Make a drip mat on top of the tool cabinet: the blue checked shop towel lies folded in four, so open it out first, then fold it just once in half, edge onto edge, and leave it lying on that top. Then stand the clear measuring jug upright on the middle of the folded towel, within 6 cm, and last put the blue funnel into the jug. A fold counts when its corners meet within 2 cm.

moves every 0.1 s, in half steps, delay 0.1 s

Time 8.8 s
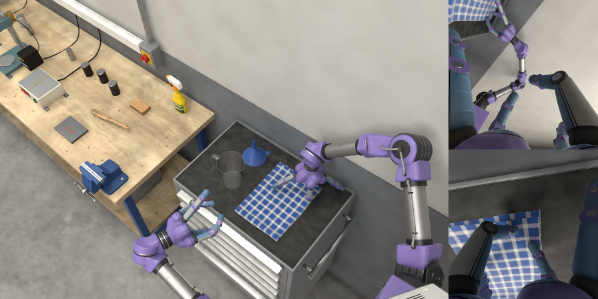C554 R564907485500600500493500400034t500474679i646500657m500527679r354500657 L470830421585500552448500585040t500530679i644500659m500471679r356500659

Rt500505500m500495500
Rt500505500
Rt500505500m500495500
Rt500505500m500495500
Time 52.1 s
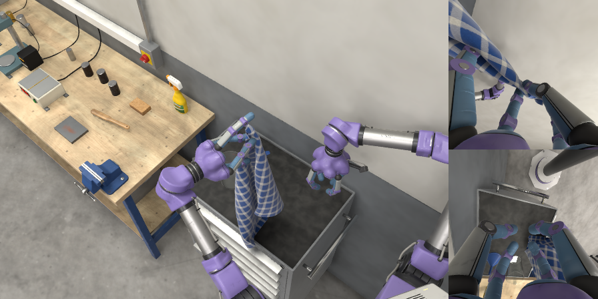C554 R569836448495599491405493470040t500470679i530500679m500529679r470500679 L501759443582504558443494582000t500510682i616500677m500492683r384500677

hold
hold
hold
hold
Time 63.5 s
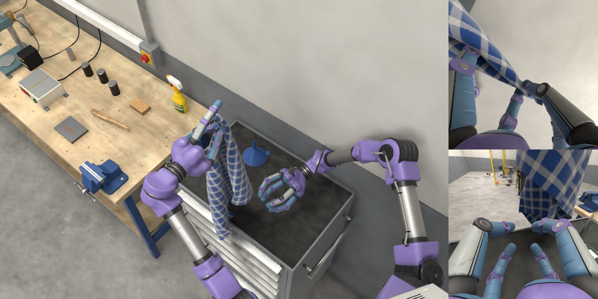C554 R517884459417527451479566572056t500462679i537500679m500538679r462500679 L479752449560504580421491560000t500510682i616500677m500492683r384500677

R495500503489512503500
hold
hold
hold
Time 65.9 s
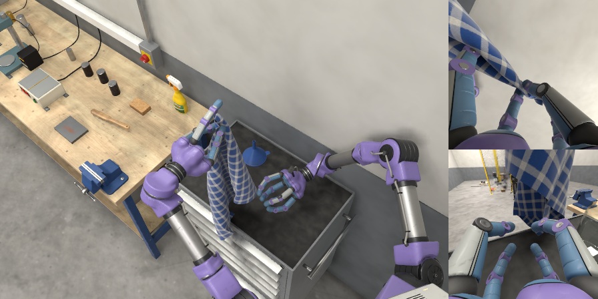C554 R516884460414523455483570570056t500462679i537500679m500538679r462500679 L479752449560504580421491560000t500510682i616500677m500492683r384500677

hold
hold
hold
hold
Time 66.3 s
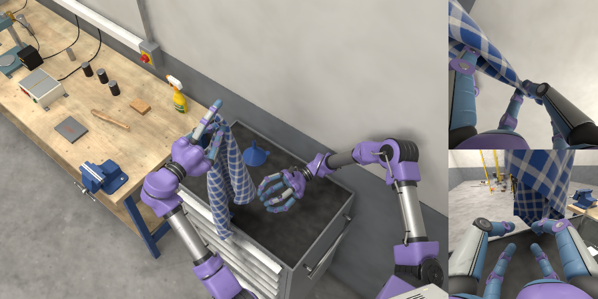C554 R516884460414523455483570570056t500462679i537500679m500538679r462500679 L479752449560504580421491560000t500510682i616500677m500492683r384500677

hold
hold
hold
hold
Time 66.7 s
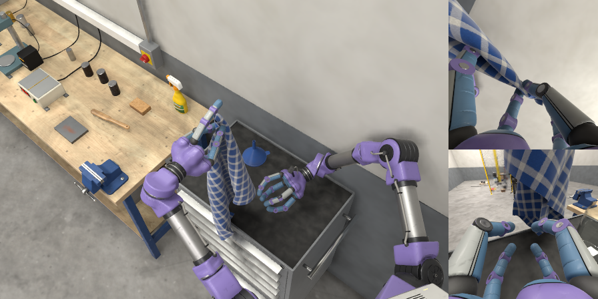C554 R516884460414523455483570570056t500462679i537500679m500538679r462500679 L479752449560504580421491560000t500510682i616500677m500492683r384500677

hold
hold
R492498500497506503500t500501500i498500500m500499500r502500500
R481498500496512507500t500505498i493500497m500494498r507500497
R475498499495520511500t500503500i498500500m500497500r503500500
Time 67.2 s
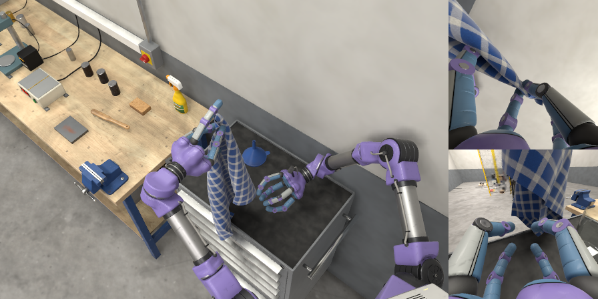C554 R515883460412521457483570569055t500463679i537500679m500538679r463500679 L479752449560504580421491560000t500510682i616500677m500492683r384500677

R471498499494526513500t500504498i494500498m500494498r506500498 L500500500
R469498499493528510500t500499501i502500501m500502501r498500501
R469498499493528508500t500503499i495500499m500496499r504500499
R469498499496526505500t500501501i500500501m500499501r500500501
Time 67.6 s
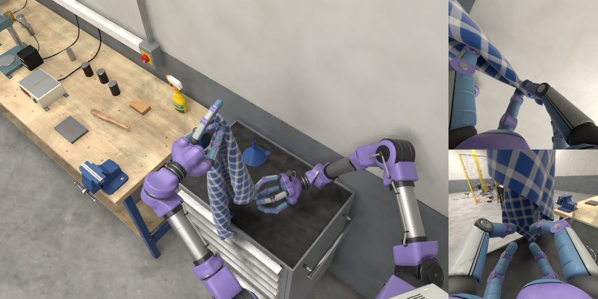C554 R508882460405513473490573568048t500466678i533500678m500534678r467500678 L479752449560504580421491560000t500510682i616500677m500492683r384500677

R470498501499524504500t500502499i496500499m500496499r504500499
R471498506500522500500t500500501i501500501m500500501r499500501
R471500506502522499500t500503499i495500498m500496498r505500498
R471498506502522499500t500498501i502500501m500502501r498500501
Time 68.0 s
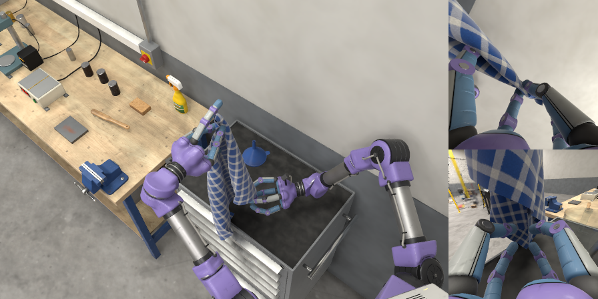C554 R502882462401511489500573568044t500468678i531500678m500531678r469500678 L479752449560504580421491560000t500510682i616500677m500492683r384500677

R473500506503520497500t500500501m500501501
R477500506503516497500t500499501
R484498504503512497500
R491498501503508497500
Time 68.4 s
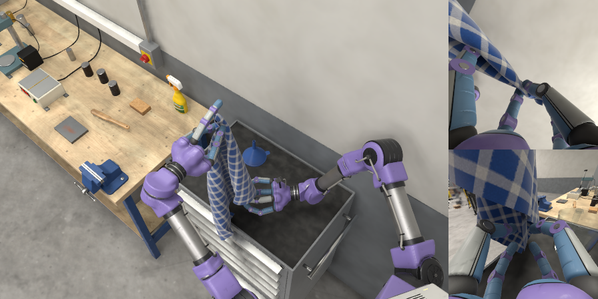C554 R497882463401513502510571569045t500468679i532500679m500532679r468500679 L479752449560504580421491560000t500510682i616500677m500492683r384500677

hold
hold
hold
Rt500505500i495500500m500495500r504500500
hold
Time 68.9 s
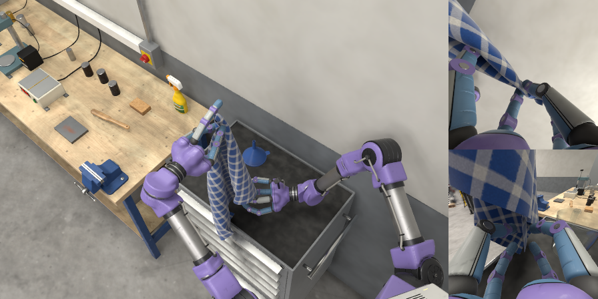C554 R496882464401514504513570570045t500468679i532500679m500532679r468500679 L479752449560504580421491560000t500510682i616500677m500492683r384500677

Rt500505500i495500500m500495500r505500500
Rt500505500i495500500m500495500r505500500
Rt500505500i495500500m500495500r505500500
Rt500505500i495500500m500495500r505500500
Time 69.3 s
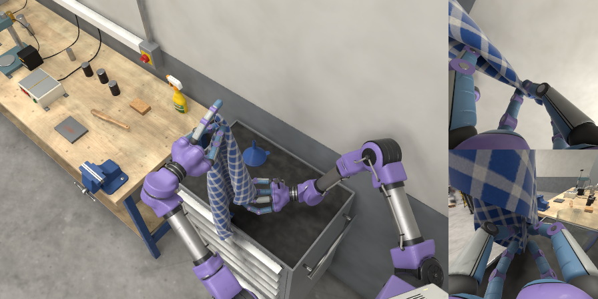C554 R496882464401514504513570570032t500475679i526500679m500526679r473500679 L479752449560504580421491560000t500510682i616500677m500492683r384500677

Rt500505500i495500500m500494500r505500500
Rt500505500i495500500m500495500r505500500
Rt500505500i495500500m500494500r505500500
Rt500506500i494500500m500494500r505500500
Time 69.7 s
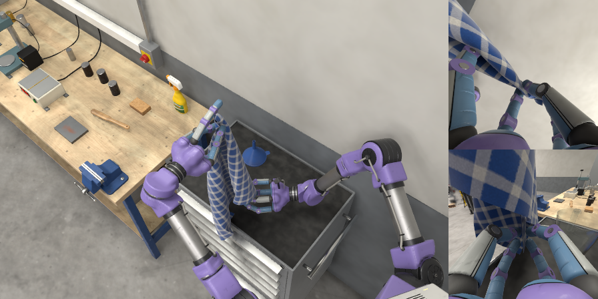C554 R496882464401514504513570570019t500481679i520500679m500520679r479500679 L479752449560504580421491560000t500510682i616500677m500492683r384500677

Rt500506500i494500500m500494500r505500500
Rt500506500i494500500m500494500r506500500
Rt500506499i494500499m500494499r506500499
Rt500506499i493500499m500493499r506500499
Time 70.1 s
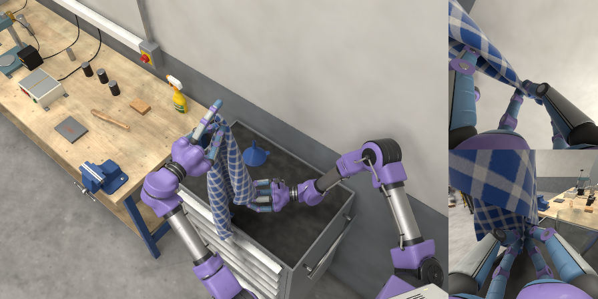C554 R496882464401514504513570570008t500487680i515500680m500514680r484500679 L479752449560504580421491560000t500510682i616500677m500492683r384500677

Rt500507499i492499499m500493499r506500499
Rt500508499i497499498m499492500r507501499
Rt500510499m499492500r508501498
Rt500504497m499496497r511502500
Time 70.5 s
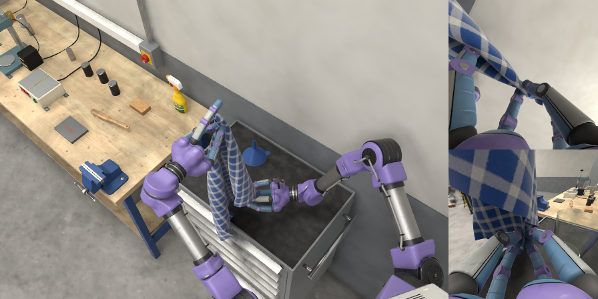C554 R496882464401514504513570570002t500490682i515503682m501512682r486498681 L479752449560504580421491560000t500510682i616500677m500492683r384500677

Rt500509494i485497494m499486494r512502494
Rt500514491i478497490m498478489r519502488
Rt500519489i473498486m498472486r524502482
Ri473498485r524503484
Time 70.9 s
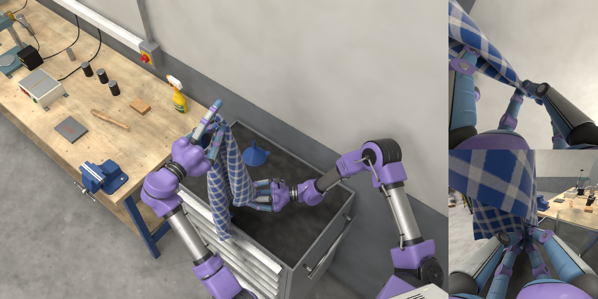C554 R496882464401514504513570570000t500490681i515502682m502510683r487497682 L479752449560504580421491560000t500510682i616500677m500492683r384500677

hold
Rm498474485r523503485
hold
hold
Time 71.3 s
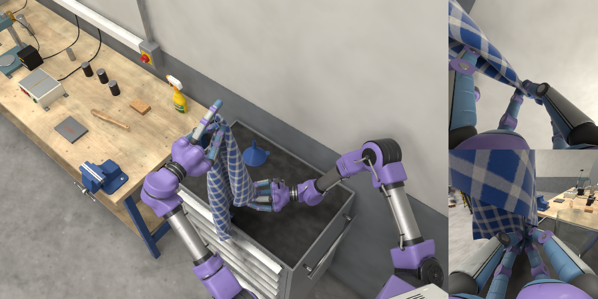C554 R496882464401514504513570570000t500491681i514502682m502509683r487497682 L479752449560504580421491560000t500510682i616500677m500492683r384500677

hold
hold
hold
hold
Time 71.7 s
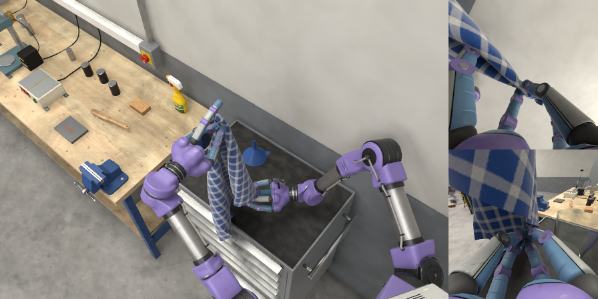C554 R496882464401514504513570570000t500491681i514502682m502509683r487497681 L479752449560504580421491560000t500510682i616500677m500492683r384500677

hold
hold
hold
hold
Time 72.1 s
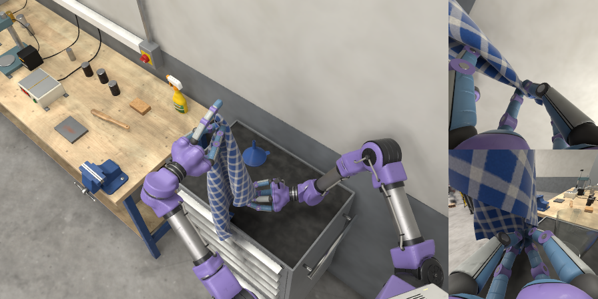C554 R496882464401514504513570570000t500491681i514502682m502509683r487497681 L479752449560504580421491560000t500510682i616500677m500492683r384500677

hold
hold
hold
hold
hold
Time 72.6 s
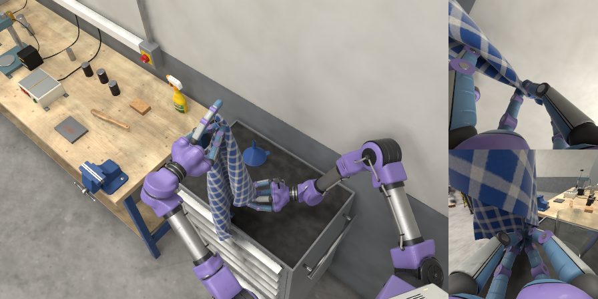C554 R496882464401514504513570570000t500491681i514502682m502509683r487498681 L479752449560504580421491560000t500510682i616500677m500492683r384500677

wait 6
R503496497502494501500 L501500502
R507488496508488500500
R512482493515482500500 L503500505
R515478492519476500500 L503502505501498498500
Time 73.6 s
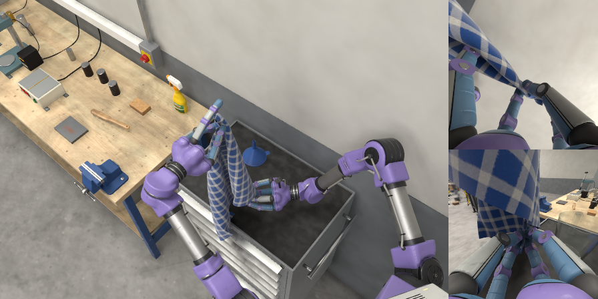C554 R497880463401514499509568573000t500491681i514502682m502509683r487498681 L479752450560504580421491560000t500510682i616500677m500492683r384500677

R517476491523474499500 L503502505
R517474493526472497500
R517474491528472496500 L503498503
R517474491528472498500 L503500503
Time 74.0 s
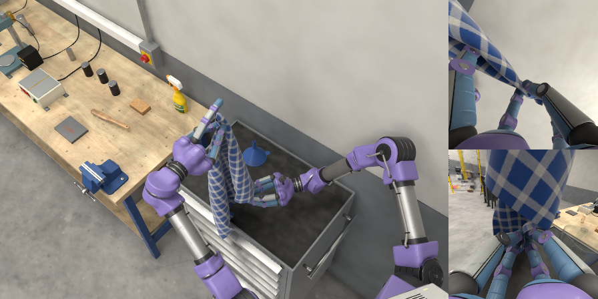C554 R501875460403516484495554584000t500491681i514502682m502509683r487498681 L479752451559503580420491560000t500510682i616500677m500492683r384500677

R516476490528474498500 L503502505
R516474490528474498500 L501502504500498500500
R516472488528476498500 L501500504
R516472490530476499500 L501502504
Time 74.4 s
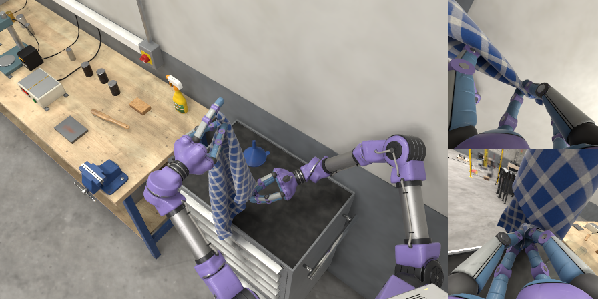C554 R504870457407523470479535591000t500491681i514502682m502509683r487498681 L480752451559503581420491559000t500510682i616500677m500492683r384500677

R514470490530476499500 L503500505
R514466488530474499500 L501502504
R514464488529476501500 L503502505501498498500
R514462488529476501500 L503502505
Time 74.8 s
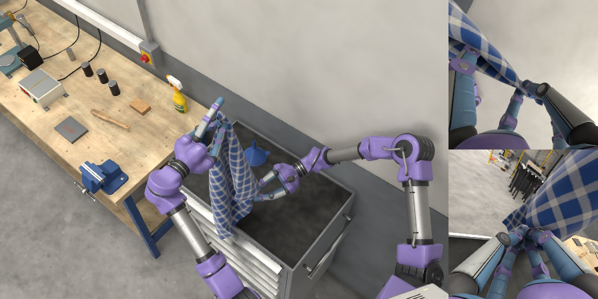C554 R508864455414531460463515592000t500491681i514502682m502509683r487498681 L480753452559503581420492559000t500510682i616500677m500492683r384500677

R515460486529476501500 L503502505
R515458486529476502500 L503500503
R515456486528478504500 L503502505
R512458487528478504500
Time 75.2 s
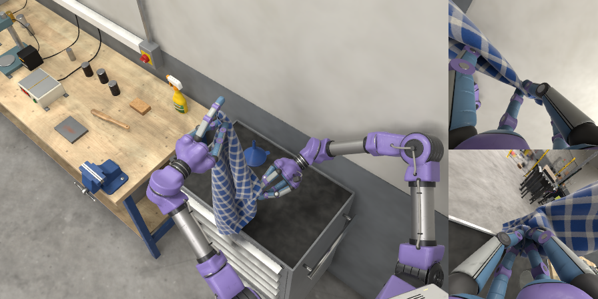C554 R511855452420539454448495585000t500491681i514503682m502510683r487498681 L481753453558503581419492558000t500510682i616500677m500492683r384500677

R513456485528478504500 L503500505
R514456483528480504500 L503500505500498500500
R513458485527480506500 L503502505
R515458486527480508500 L503502505
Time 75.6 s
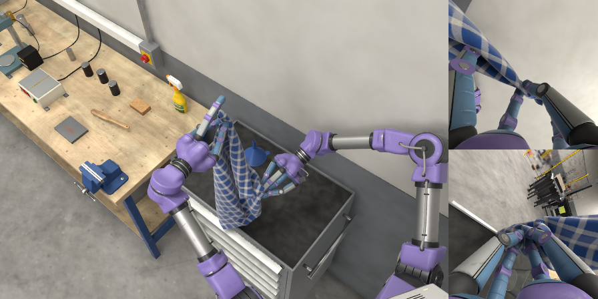C554 R514848449425545452438478576000t500491681i514503682m502510683r487498681 L481753454558503581419492558000t500510682i616500677m500492683r384500677

R513456485525480508500 L501500504501500498500
R515452484524480510500 L503500505
R513448485526480510500 L501502504500498500500
R513442485526482512500 L503502505
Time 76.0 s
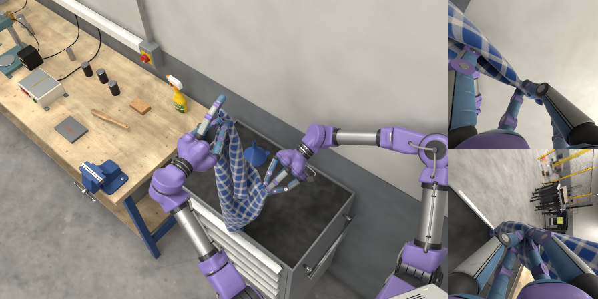C554 R517838446429550451430461560000t500491681i514503682m502510683r487498681 L482754455558502582419493558000t500510682i616500677m500492683r384500677

R514436483525482514500 L503502505
R515430484527482515500 L501500504501500498500
R515424486528482517500 L501502504
R513420485528482519500 L501502504500498500500
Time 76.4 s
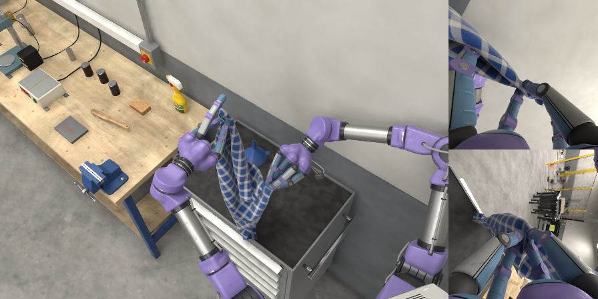C554 R520823442430554452429442539000t500491681i514503682m502510683r487498681 L482754457557502582418493557000t500510682i616500677m500492683r384500677

R512418487527484521500 L503502505500498500500
R512418487526484523500 L503500505
R513418485526486523500 L501500504
R513418485526486525500 L503500505
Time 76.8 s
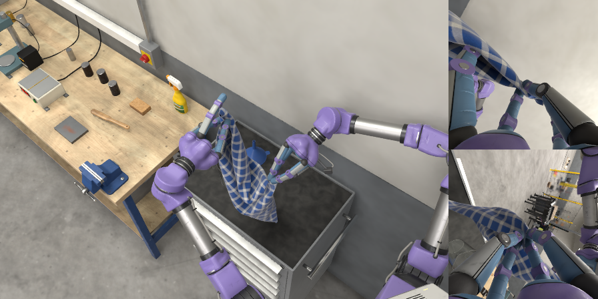C554 R523806439428552455436425517000t500491681i514503682m502510683r487498681 L482754458557502582418493557000t500510682i616500677m500492683r384500677

R512418487524488524500 L503502505501498498500
R510418488523490526500 L503502505
R506420487521492525500 L501504504
R504424487521492525500 L503500503
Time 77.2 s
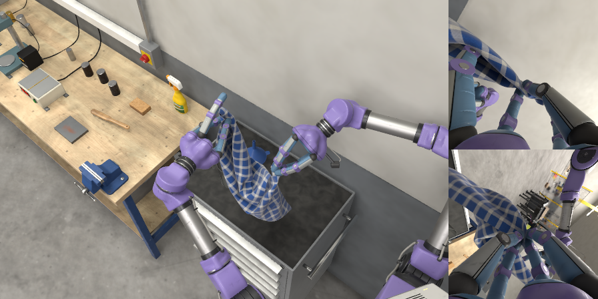C554 R525788437422547458450414497000t500491681i514503682m502510683r487498681 L483755459556501583417494556000t500510682i616500677m500492683r384500677

R502426488520494525500 L503500505
R501428490518496524500 L500502506
R501430490518496522500 L501500502500498500500
R501430490518498522500 L501500502
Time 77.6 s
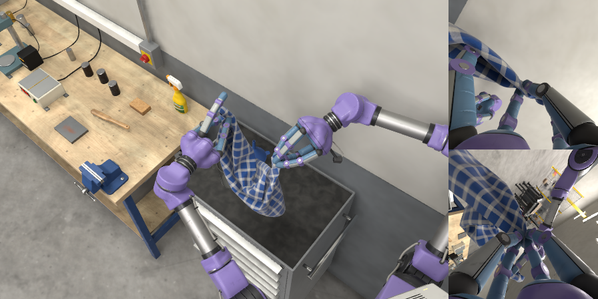C554 R525772434416539461465408482000t500491681i514503682m502510683r487498681 L483755459556501583417494556000t500510682i616500677m500492683r384500677

R499434491516500522500 L501502504
R500442492513500519500
R502454494510500516500 L501500502
R499470496507500511500 L499500502
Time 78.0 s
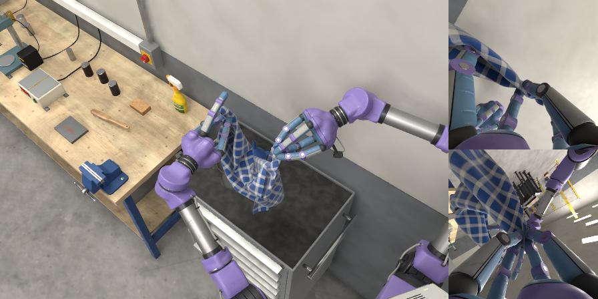C554 R525759433412532465478407471000t500491681i514503682m502510683r487498681 L484755460555501583417494555000t500510682i616500677m500492683r384500677

R501484498 L501500502
R500494500501500502500
R500500500499500502500
hold
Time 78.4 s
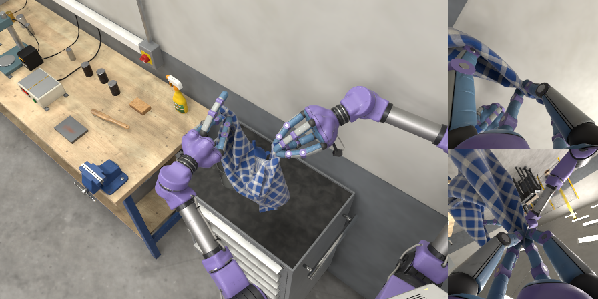C554 R525756432411529466482407468000t500491681i514503682m502510683r487498681 L484755460555501583417494555000t500510682i616500677m500492683r384500677

hold
hold
hold
hold
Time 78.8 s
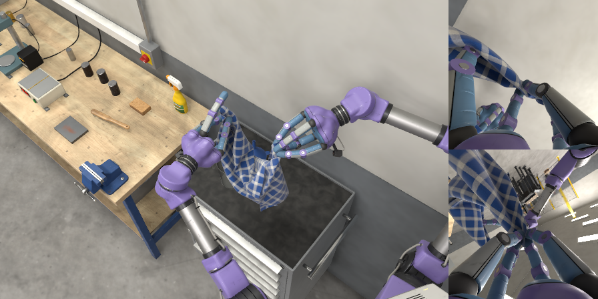C554 R525756432411529466482407469000t500491681i514503682m502510683r487498681 L484755460555501583417494555000t500510682i616500677m500492683r384500677

hold
hold
hold
hold
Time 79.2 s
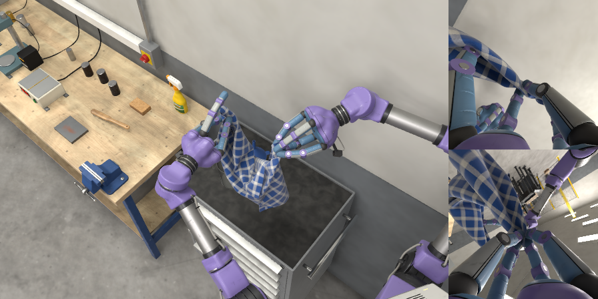C554 R525756432411529466482407469000t500491681i514503682m502510683r487498681 L484755460555501583417494555000t500510682i616500677m500492683r384500677

hold
hold
hold
hold
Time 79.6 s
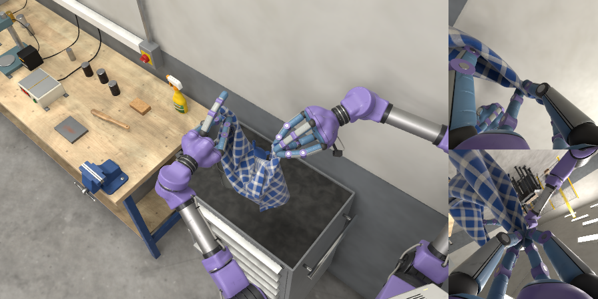C554 R525756432411529466482407469000t500491681i514503682m502510683r487498681 L484755460555501583417494555000t500510682i616500677m500492683r384500677

hold
hold
hold
hold
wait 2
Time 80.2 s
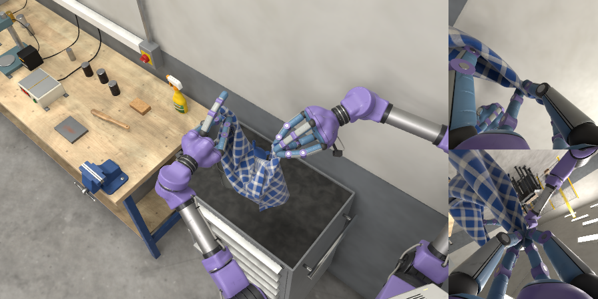C554 R525756432411529466482407469000t500491681i514503682m502510683r487498681 L484755460555501583417494555000t500510682i616500677m500492683r384500677

hold
hold
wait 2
R502492501501500502500 L499518483498506499500
R502484499505498506500 L497536463496514499500
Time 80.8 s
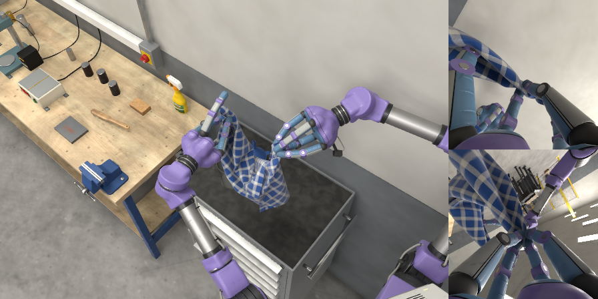C554 R525756432411529466482407469000t500491681i514503682m502510683r487498681 L484755460555501583417494555000t500510682i616500677m500492683r384500677

R502476499506498508500 L493554448494518498500
R504472499508500509500 L498560439494520498500
R509466499509500511500 L499568435494520500500
R509464499509500513500 L498570437495520503500
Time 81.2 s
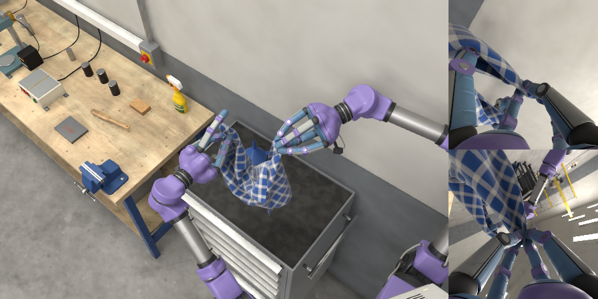C554 R526750432409525467488407464000t500491681i514503682m502510683r487498681 L483767449565504576424497565000t500510682i616500677m500492683r384500677

R507462498510500514500 L502572440495518503500
R509462499511500512500 L507576444495514503500
R507460498511500512500 L510578449494512505500
R507462498510500514500 L512582455494514505500
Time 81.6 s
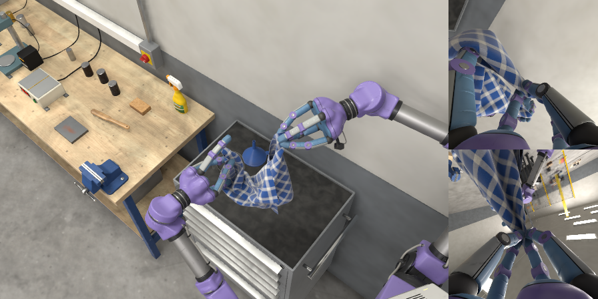C554 R528742432407519468496410457000t500491681i514503682m502510683r487498681 L484782436571508570430498572000t500510682i616500677m500492683r384500677

R507462498510500514500 L516584463495514503500
R509462499511502512500 L520586469496512501500
R509460497511502512500 L523586474496512501500
R509460497509502511500 L522588477496514501500
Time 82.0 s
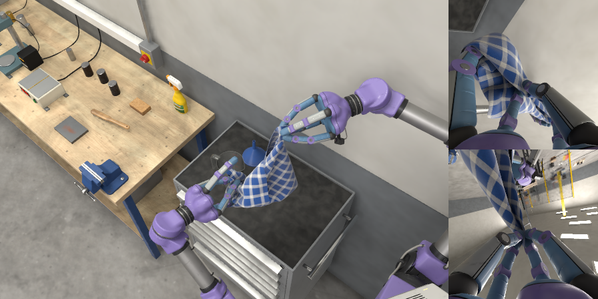C554 R529734431406513470503413450000t500491681i514502682m502510683r488498681 L488799429576510564436499577000t500510682i611499679m500491683r384500677

R509460499509502511500 L521592479496514501500
R509460499509502511500 L521594479494514498500
R511458499509502513500 L523594480493516496500
R509464499509502511500 L523592480494518494500
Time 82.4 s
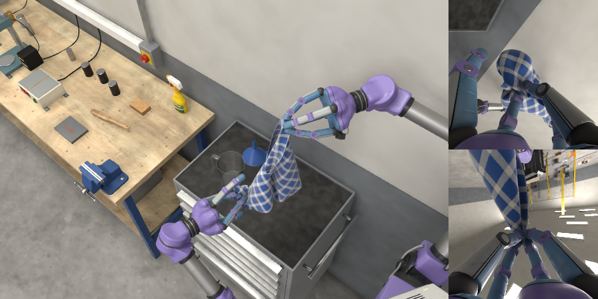C554 R531725431404508472509418444000t500491681i514502682m502510683r487498681 L493818424582511556443503582000t500510682i610500679m500491683r384500677

R504472499508502509500 L524586482492518491500
R502476499506502508500 L522582482491518489500
R504482499505502506500 L517568484491514489500
R504488501503502503500 L512550489494510492500
